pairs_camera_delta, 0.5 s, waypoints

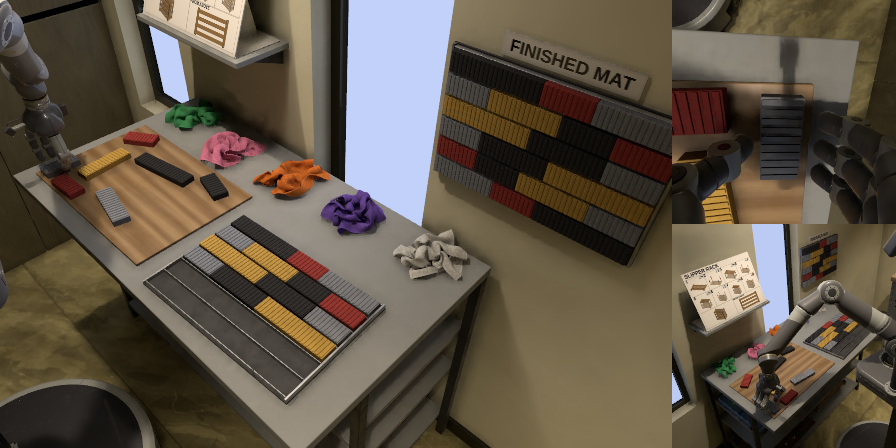R -793 -189 1571, -7 70 71, -71 -53 46, 60, tips 0 -43 176, 30 40 178, 0 40 178, -30 40 178. Base. Camera 955, 1 -75 -66

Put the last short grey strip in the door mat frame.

position x=+0 y=+7 z=+6 rotation rx=+0.1 ry=+0.0 rz=+0.0 grip=-29 thumb thumb_x=+0 thumb_y=+21 thumb_z=-4 index index_x=+0 index_y=-14 index_z=-1 middle middle_x=+0 middle_y=-14 middle_z=-1 ring ring_x=+0 ring_y=-14 ring_z=-1 | base forward=+0 left=+0 turn_left=+0.0
